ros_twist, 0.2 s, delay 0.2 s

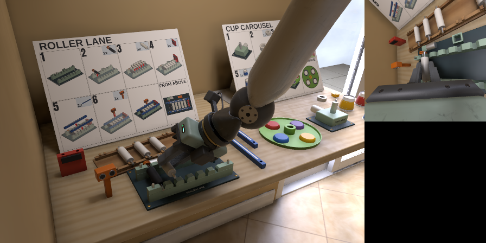R 567 173 61, 52 50 -69, 0 -81 -59, 18. Base. Camera 106 378 425, 78 -41 -47, -46 -89 1

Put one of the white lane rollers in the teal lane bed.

twist: {linear: {x: 0.004, y: 0.003, z: -0.030}, angular: {x: 0.00, y: 0.00, z: 0.00}}
gripper: {position: 0.009}
cmd_vel: {linear: {x: 0.000, y: 0.000}, angular: {z: 0.00}}
